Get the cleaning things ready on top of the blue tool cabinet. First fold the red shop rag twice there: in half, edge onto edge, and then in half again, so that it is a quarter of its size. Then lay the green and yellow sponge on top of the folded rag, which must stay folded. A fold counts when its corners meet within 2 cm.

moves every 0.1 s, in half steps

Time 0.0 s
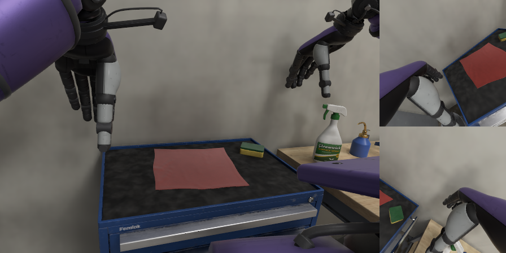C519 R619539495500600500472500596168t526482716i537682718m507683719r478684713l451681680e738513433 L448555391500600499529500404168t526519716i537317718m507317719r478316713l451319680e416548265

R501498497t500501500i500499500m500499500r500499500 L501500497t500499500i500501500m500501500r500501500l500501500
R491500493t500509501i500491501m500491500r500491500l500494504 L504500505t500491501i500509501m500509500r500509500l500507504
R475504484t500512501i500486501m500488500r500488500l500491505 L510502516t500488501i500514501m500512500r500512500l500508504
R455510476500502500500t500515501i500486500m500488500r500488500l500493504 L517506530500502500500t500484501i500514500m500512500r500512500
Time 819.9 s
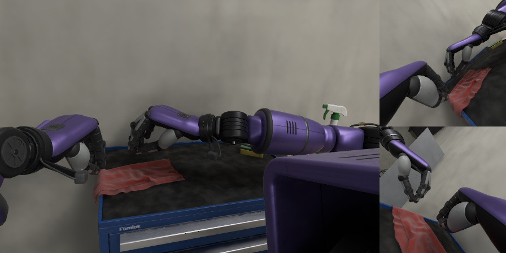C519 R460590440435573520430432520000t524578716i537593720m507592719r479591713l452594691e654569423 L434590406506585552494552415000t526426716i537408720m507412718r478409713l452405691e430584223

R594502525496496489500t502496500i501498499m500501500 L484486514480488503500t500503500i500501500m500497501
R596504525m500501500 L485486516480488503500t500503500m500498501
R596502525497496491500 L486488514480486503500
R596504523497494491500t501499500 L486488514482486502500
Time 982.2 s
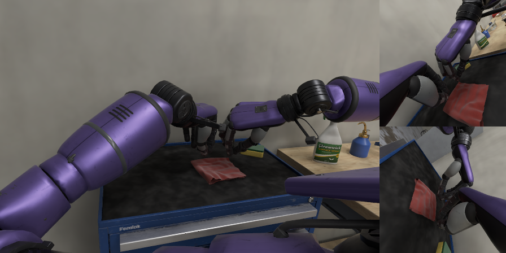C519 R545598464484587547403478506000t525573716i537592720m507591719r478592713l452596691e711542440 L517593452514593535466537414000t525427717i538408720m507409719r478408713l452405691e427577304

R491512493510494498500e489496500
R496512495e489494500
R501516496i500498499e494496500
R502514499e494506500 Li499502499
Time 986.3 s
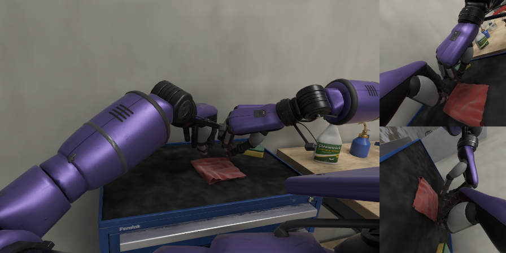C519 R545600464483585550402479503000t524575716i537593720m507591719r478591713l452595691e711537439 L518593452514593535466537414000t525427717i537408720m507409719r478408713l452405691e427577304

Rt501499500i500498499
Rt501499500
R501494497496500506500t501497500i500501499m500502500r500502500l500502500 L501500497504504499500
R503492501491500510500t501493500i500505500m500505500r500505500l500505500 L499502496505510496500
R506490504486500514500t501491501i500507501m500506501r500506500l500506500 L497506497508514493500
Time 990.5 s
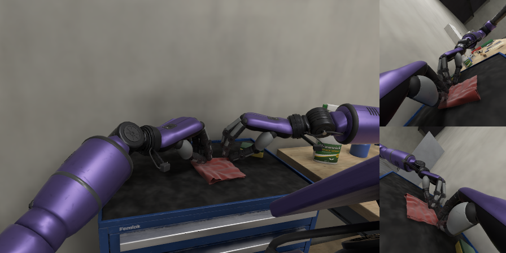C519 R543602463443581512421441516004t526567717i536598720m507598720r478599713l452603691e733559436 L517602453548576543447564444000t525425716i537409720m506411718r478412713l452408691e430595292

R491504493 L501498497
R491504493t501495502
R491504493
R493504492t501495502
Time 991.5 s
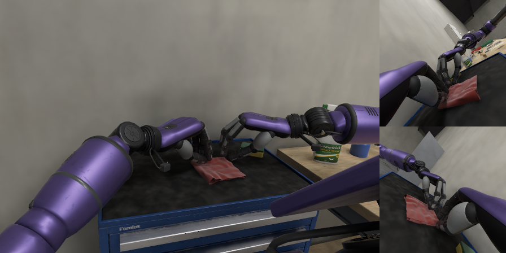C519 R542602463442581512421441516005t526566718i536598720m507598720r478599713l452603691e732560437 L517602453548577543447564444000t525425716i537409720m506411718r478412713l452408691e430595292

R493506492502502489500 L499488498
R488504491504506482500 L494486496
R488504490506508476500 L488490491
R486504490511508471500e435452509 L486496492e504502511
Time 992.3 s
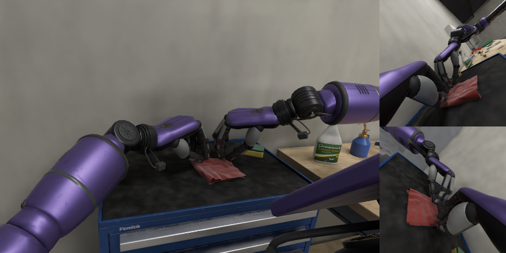C519 R539602462474593524407469519005t526567717i536598720m507598720r478599713l452603691e712539439 L514600451548576543447565445000t525425716i537408720m507411719r478409713l452406691e429593290

R494508494509502478500 L502502499l500503500
R498506494507502485500 Lm500506497
R501506496505502490500t501491503 Ll500502500
hold
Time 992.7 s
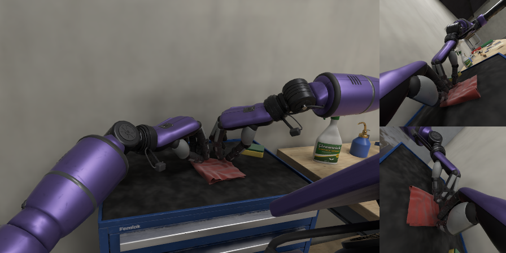C519 R538603462486595528404480519005t527567717i536598720m507598720r478599713l452603691e703531439 L514601451548576543447564444000t525424716i537408720m507411719r478412713l452408691e429593290

hold
Rt501492502
hold
hold
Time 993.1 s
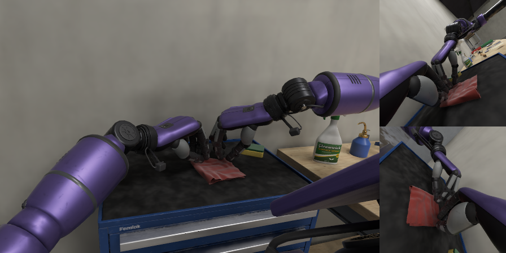C519 R538603462487595529404480519006t527566718i536598720m507598720r478599713l452603691e703530439 L514601451548577543447564444000t524424716i537408720m507411719r478412713l452409691e429593290

hold
hold
hold
hold
Rt500492501
hold
hold
hold
hold
hold
hold
Rt500494502
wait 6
Rt500494502
hold
hold
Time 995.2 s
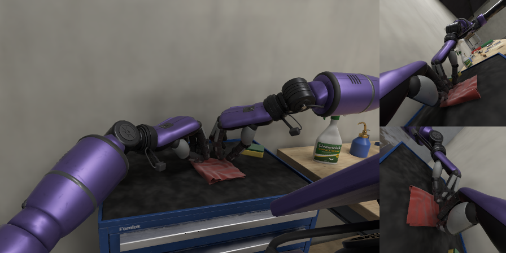C519 R538603462487595529404480519007t526565718i536598720m507598720r478599713l452603691e703531439 L514601451548577543447564444000t524424716i537408720m507411719r478412713l452409691e429593290

Rt500494501
hold
Rt500495501
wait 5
Rt501495501
hold
R499506498501500496500 L499498496
R499506498499500492500 L497498497
R497506499498500490500
R499506498498500490500 L497500497
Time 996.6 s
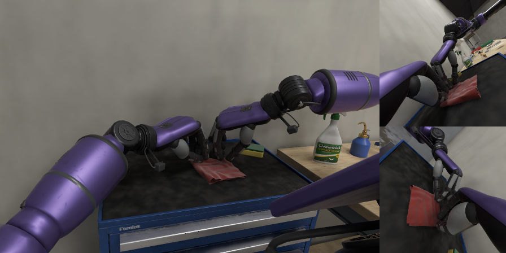C519 R538603462491596528403485519006t526566717i536598720m507598720r478599713l452603691e700528438 L514601451548576543447564444000t524424716i537408720m507411719r478412713l452409691e429593290

R499504498498500490500
R502504499499500492500 L499498498
R501504497
Ri501500499
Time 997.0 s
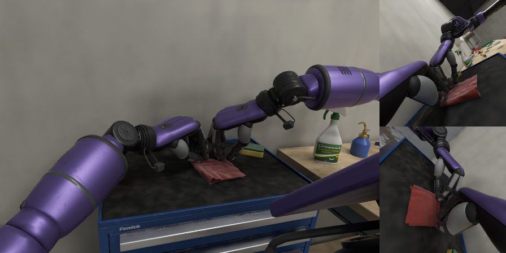C519 R538603462497596527402491519009t526563718i536598720m507598720r478599713l452603691e696525437 L513601451548576543447564444000t524424716i537408720m507411719r478412713l452409691e429593290

Rt500498501
Rt500499501
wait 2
Rt500499500
Ri499500500
Rt501500500
Ri499499501
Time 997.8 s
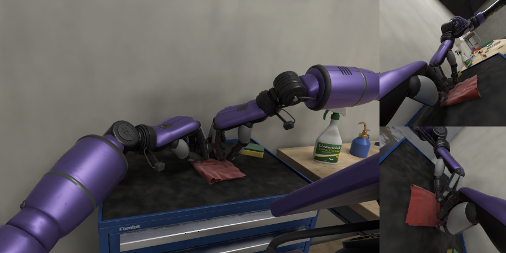C519 R538603462497596527402491519008t526564718i537598719m507598720r478599713l452603691e696525437 L514601451548577543447564444000t524424716i537408720m507411719r478412713l452409691e429593290

hold
Rt500501500
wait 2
Ri501501500
hold
Rt501502500
Rt501502499i500501500
hold
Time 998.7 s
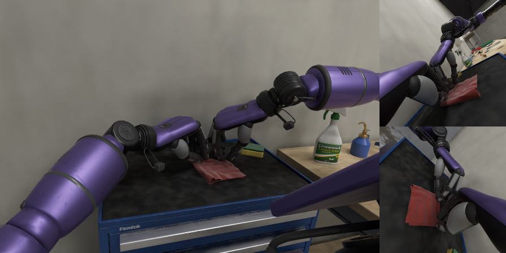C519 R538603462496596527402491519005t526566718i537598719m507598720r478599713l452603691e696525437 L514601451548577543447564444000t524424716i537408720m507411719r478412713l452409691e429593290

hold
Rt500499500
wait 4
L501502497
L501506497
Ri500502500 L502508499
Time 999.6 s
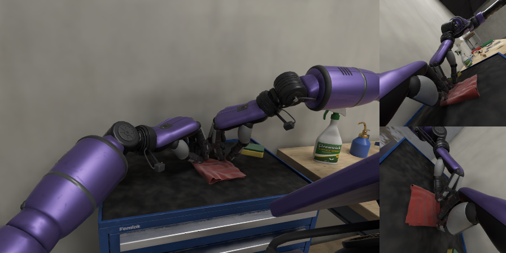C519 R538603462496596527402491519005t527566717i537598719m507598720r478599713l452603691e696526437 L514602451548577543447564444000t524424716i537408720m507411719r478412713l452409691e429594289

L502508499
Rt499499500
L499502498
Rt499499501i501501501 L497500497
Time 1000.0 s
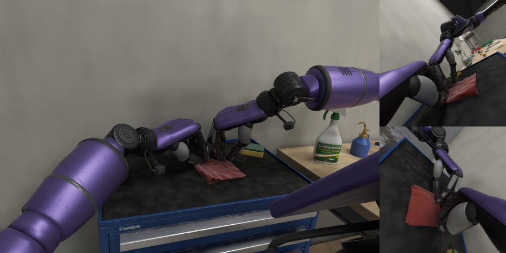C519 R538603462496596527402491519006t526566717i537598719m507598720r478599713l452603691e696526437 L514603451548576543447564444000t524424716i537408720m507411719r478412713l452409691e430595289

Rt500499501 L494500496
L492500495
L490500495
Ri500501500 L490500497
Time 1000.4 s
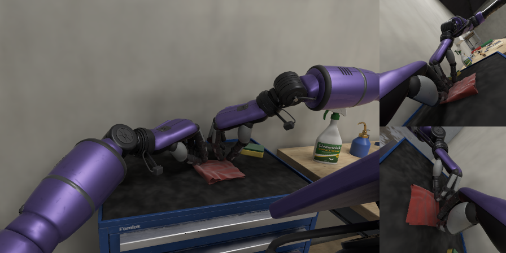C519 R538603462496596527402491519006t526566718i537598720m507598720r478599713l452603691e696526437 L512603451548576543447564445000t525424716i537408720m507411719r478412713l452409691e429595288

L490500497
L492500495
L492498495
L494494496
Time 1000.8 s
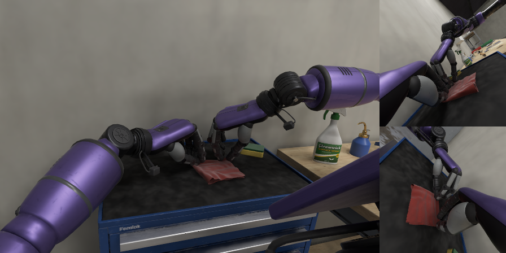C519 R538603462496596527402491519006t526566718i537598719m507598720r478599713l452603691e696526437 L510603450548576543447565445000t525424716i537408720m507411719r478412713l452409691e429595287

Rt501499500i499500501 L497488497
R501500497 L499478498
R501498497 L499472498
R502490499i500501500 L502468499
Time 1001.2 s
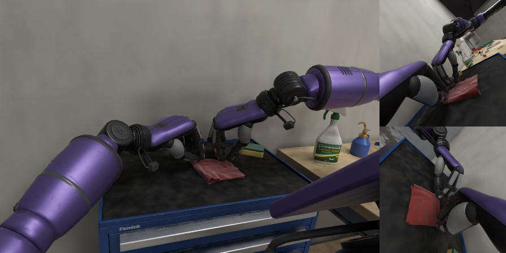C519 R538603462496596527402491519007t527565718i536598720m507598720r478599713l452603691e696525437 L510600450548577543447564444000t524424716i537408720m507411719r478412713l452409691e429593288

R504482499t500501500 L504466499
R506470500 L506470498
R510468498i500500499 L508476499t504487496i499511496m501503499r500496500l500496500
R518476498498502505500 L509486501497494503500t503489496i500509497m501502499e498484524
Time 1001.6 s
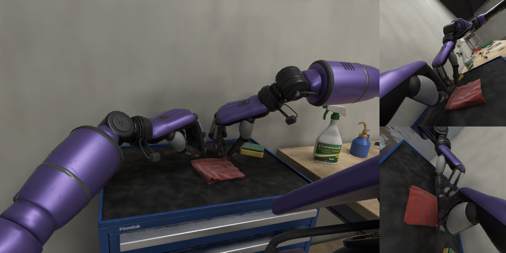C519 R540598462496596528402491519006t527566718i536599720m507598720r478599713l452603691e697523437 L511594450548577543447564444000t525424716i537408720m507411719r478412713l452408691e428591290

R528488496495504510500 L511494500494488506500t502495498i500506498m500501500
R543494495491506516500 L515494499491480510500t501500499i500503499m500499500
R549492493490506519500 L517490500490476512500t501503500i500501499
R553492493488506519500 L517488500488476513500m500499500
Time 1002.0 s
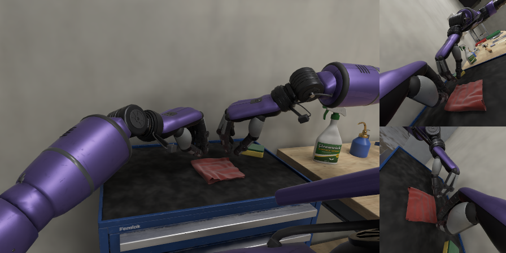C519 R545596462488596524404482523006t527566718i536598719m507598720r478599713l452603691e711527438 L513594451539582541450557434000t525426716i537408720m507410719r478408713l452405691e424580290

R553494493488506519500 L519490499490476512500
R553496493488506519500 L517494500490476514500t501500500
R550496492487506517500 L517494500490478514500
R542496493490504514500 L515492501491482512500
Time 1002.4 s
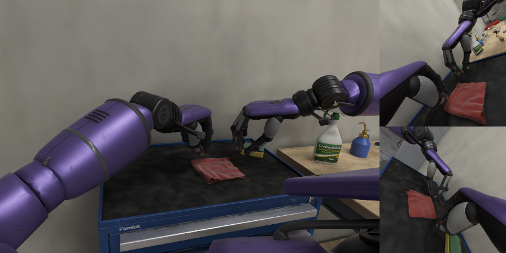C519 R557594460472594518410467530006t527566718i536598719m507598720r478599713l452603691e730537438 L515593452522590538460544419000t525428716i538408719m507409719r478408713l452405691e424574296

R534498494491502512500 L513494502493486509500t501499500i500502500
R523502494492502507500 L509496501494490506500
R515500495495502504500 L508496499496494506500
R509498497 Li499502499
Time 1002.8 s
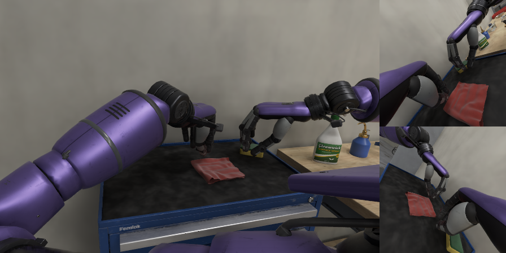C519 R562593459465592515414462534006t527566718i536598719m507598720r478599713l452603691e740542436 L517593452514593535466537414000t525428716i538408720m507409719r478408713l452405691e425573302

L501498497501500502500
hold
hold
hold
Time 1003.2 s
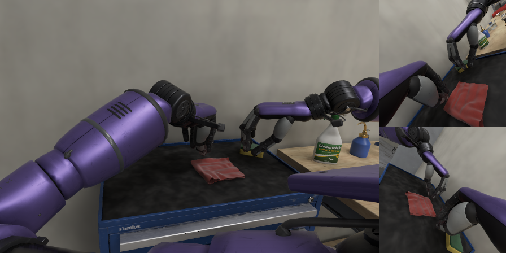C519 R562593459465593514414462534006t527566718i536598719m507598720r478599713l452603691e740542436 L516593452513593535466537414000t525428716i537408720m507409719r478408713l452405691e425573303

hold
R501498497
L503498497
R502498499
hold
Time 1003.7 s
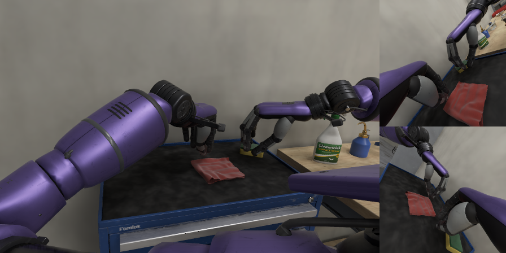C519 R562593460465593514414463534006t527566718i536598719m507598720r478599713l452603691e740541436 L517593452513593535466537414000t525428716i537408720m507409719r478408713l452405691e425573303

hold
hold
R497500497502500495500 L485486488498498501500
R495498498506498487500 L466472478
R488496496510498481500 L445458467496498501500e485468478
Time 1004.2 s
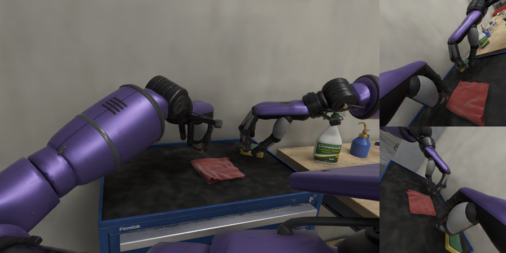C519 R562593460471594516411467532006t527566718i536598719m507598720r478599713l452603691e737539437 L512590449512593534466536413000t525428716i537408720m507409719r478408713l452405691e424571300

R484494497515498477500 L434456460494498502500
R482498496516498475500e424446507 L428456460492496501500e497484492
R478496499516498473500e420448504 L426464461492496501500e491480476
R476498498514498474500e416456503 L422472462494498500500e488470468
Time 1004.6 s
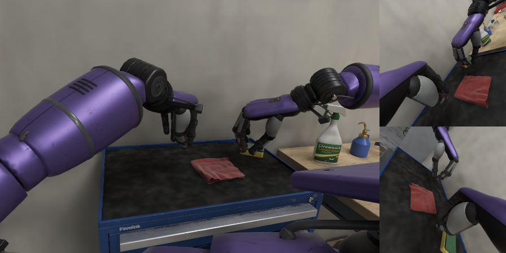C519 R559594461488596526406481528006t527566718i536598719m507598720r478599713l452603691e724527438 L497582441511595530468532411000t525428716i537408720m507409719r478408713l452405691e420564290

R473496497514496476500 L418474462494496502500
R473500497517496477500 L417478460494496502500
R470500498517498477500 L416480462494496502500
R467502497515498477500 L416484462494498502500
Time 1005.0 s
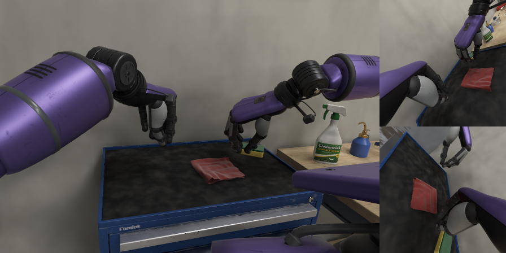C519 R554594462506593535403497524006t527566718i536599719m507598720r478599713l452603691e707517437 L479578433509596528469529409000t525428716i537408720m507409719r478408713l452405691e417558277

R463502497515498477500 L417486466494498502500
R465514498 L430490470494496502500
R466522495506498498500 L444494476
R478524497 L462496482496498501500
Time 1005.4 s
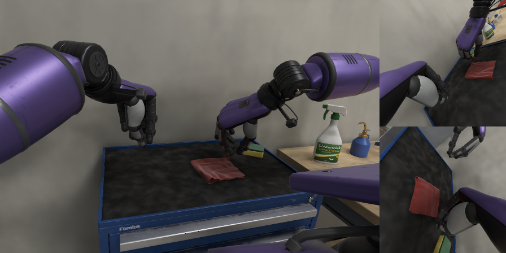C519 R547597462514591540403505524006t527566718i536599719m507598720r478599713l452603691e691513434 L466577428509596526471527408000t525428716i537408720m507409719r478408713l452405691e416555268

R486518497 L472494489
R492516496 L485496493
R497518499 L494498496
R501516497
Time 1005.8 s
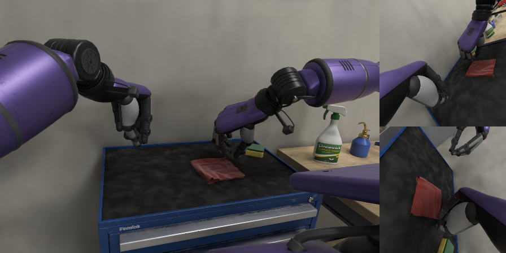C519 R545601462513590541403504523006t527566718i536599719m507598720r478599713l452603691e689516435 L462576427508597525471526408000t525428716i537408720m507409719r478408713l452405691e416554266

R501510497
R501504497
R501504497
Ri501500501
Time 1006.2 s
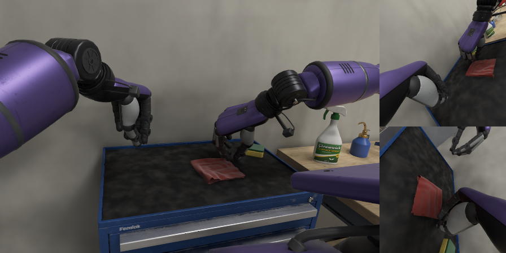C519 R545603462512590541403503523006t527566718i536598719m507598720r478599713l452603691e690517435 L462576427508597525471526408000t525428716i537408720m507409719r478408713l452405691e416554266

hold
hold
hold
R502494495
R501486496
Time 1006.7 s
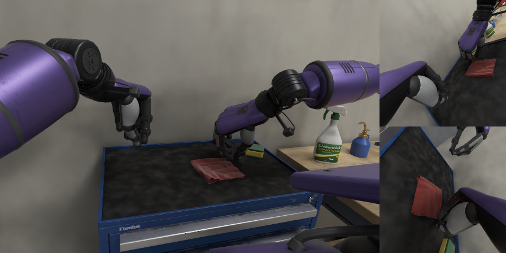C519 R545602462512591541403503523006t527566718i537598720m507598720r478599713l452603691e690517435 L462576427508597525471526408000t525428716i537408720m507409719r478408713l452405691e416554266

R492482495
R484484491
R486496492
R494508496
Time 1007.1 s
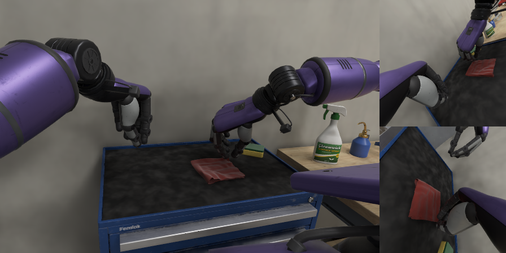C519 R542600461513590541403503523006t527566718i537598720m507598720r478599713l452603691e687516434 L462576427508597525471526408000t525428716i537408720m507409719r478408713l452405691e416554266

R501514497
R501512497
R501508497
R501506497i499500500
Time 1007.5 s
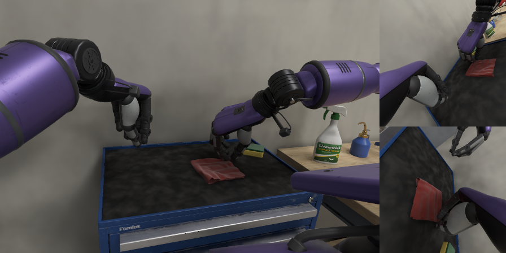C519 R542602461512590541403503523005t527566718i537597719m507598720r478599713l452603691e687517434 L462576427508597525471526408000t525428716i537408720m507409719r478408713l452405691e416554266

hold
Ri500501500
Ri500502500
hold
R504502499
R504494499i501502501
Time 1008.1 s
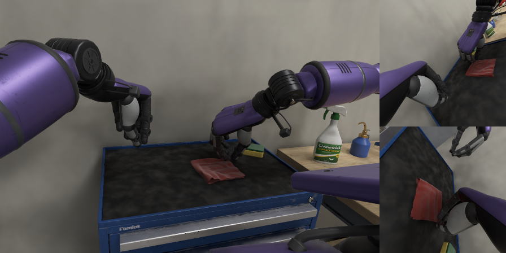C519 R542602461512591541403503523006t527566718i536597719m507598720r478599713l452603691e687517434 L462576427508597525471526408000t525428716i537408720m507409719r478408713l452405691e416554266

R501486497i501502501
R490482495i501502501 Lt502498500
R479484490i500500501
R482496492i500499500
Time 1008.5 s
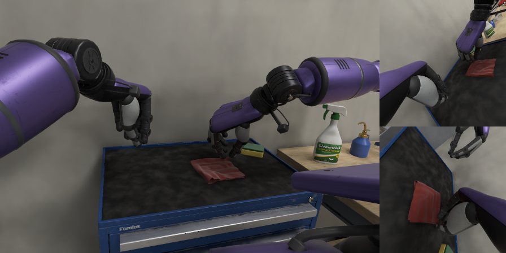C519 R540600461512591540403503523007t527566718i537600720m507598720r478599713l452603691e685516434 L462576427508597525471526408000t525427717i537408720m507409719r478408713l452405691e416554266

R492510495 Lt501499500
R501514497
R503512497
R501506497
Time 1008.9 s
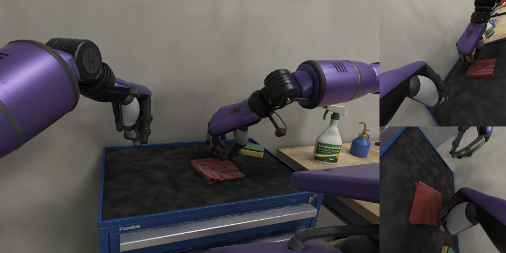C519 R539602460512590541403503523006t527566718i537598720m507598720r478599713l452603691e683517434 L462576427508597525471526408000t525427717i537408720m507409719r478408713l452405691e416554266

R501504497
hold
R501504497i500501500
hold
Ri500502500
R504502499
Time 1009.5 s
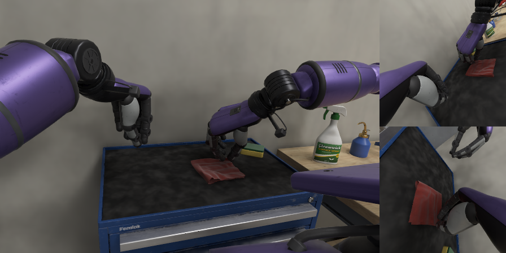C519 R539602460512590541403503523005t527566718i537597719m507598720r478599713l452603691e684517434 L462576427508597525471526408000t525427717i537408720m507409719r478408713l452405691e416554266

R503490497
R503478497i500502501
R501462497
R501458497i500499500
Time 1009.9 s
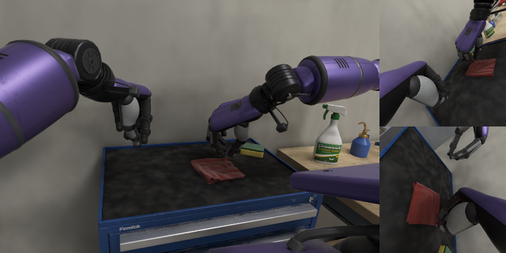C519 R539597460512590541403503523006t527566718i537599720m507598720r478599713l452603691e684515433 L462576427508597525471526408000t525427717i537408720m507409719r478408713l452405691e416554266

R501470497
hold
hold
hold
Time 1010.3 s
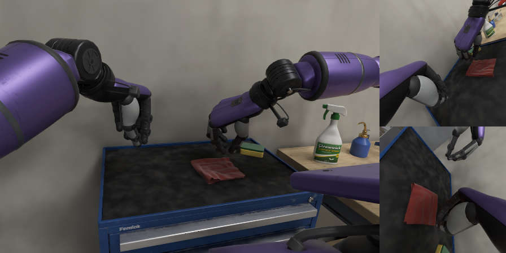C519 R539595461513591541403503523006t527566718i537598719m507598720r478599713l452603691e684513433 L462576427508597525471526408000t525427717i537408720m507409719r478408713l452405691e416554266

R502492499499510503500t500496500i500503500m500504500r500503500l500503500
R503486503498518505500t500488500i500512500m500512500r500512500l500512500
R505482507496526508500t500480500i500521501m500520500r500517500l502514500
R505480509496530508500t500475500i500516500m501515499r500523500l499522500
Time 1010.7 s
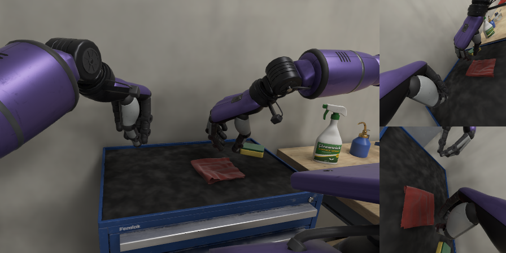C519 R540593462514592536407499538037t527551718i537614720m507614719r478613713l453615691e683512432 L462576427508597525471526408000t525427717i537408720m507409719r478408713l452405691e416554266

R508480510496534508500t500473500i500524500m501517499r500526500l499525500
R509480512496534508500t500477500i500521500m500523500r500518500l500520500
R510482511496534508500i500519500m500519501r500515500l501514500
R513486512498534505500m500513501l500509500
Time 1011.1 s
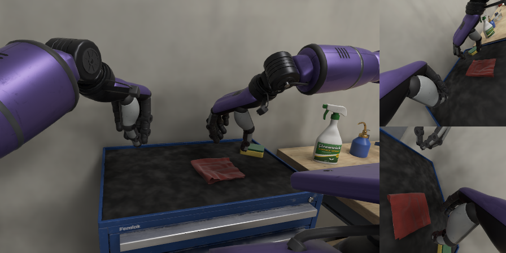C519 R542589464515595529420495560087t526525718i537638720m507637719r478638713l452641691e681510431 L462576427508597525471526408000t525427717i537408720m507409719r478408713l452405691e416554266

R514488514498534505500m500504500
R514490514496532508500
R516494515496532508500
R519498517498534507500
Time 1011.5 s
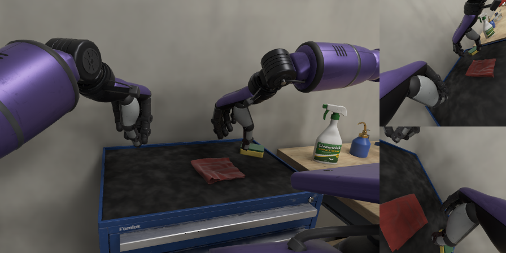C519 R545588467515596522436493577090t526523718i537640720m507640719r478641713l452645691e679509431 L462576427508597525471526408000t525427717i537408720m507409719r478408713l452405691e416554266

R519498517498534505500
R518498515496532506500
R521498518496532506500
R527498520496534508500
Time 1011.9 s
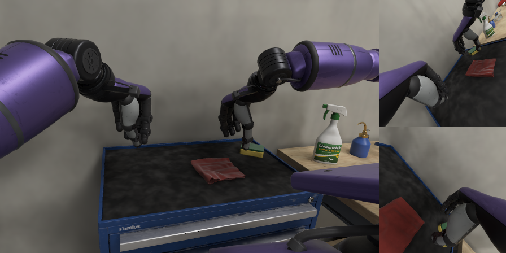C519 R549588471514598515458492591090t526523718i537640720m507640719r478641713l452645691e677510430 L462576427508597525471526408000t525427717i537408720m507409719r478408713l452405691e416554266

R527500520496534508500
R528500519496532506500
R531500521496532506500
R532500524496532506500
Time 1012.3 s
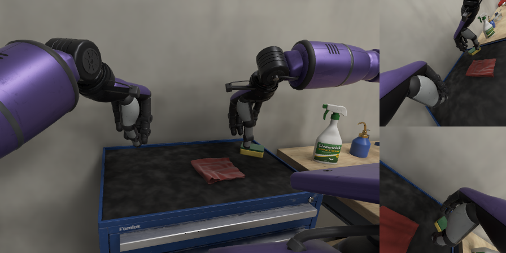C519 R555588476509599508487494599090t526523718i537640720m507640719r478641713l452645691e677511430 L462576427508597525471526408000t525427717i537408720m507409719r478408713l452405691e416554266

R534502524496534506500
R536502523496534506500
R536502523496532506500
R537502525496532506500
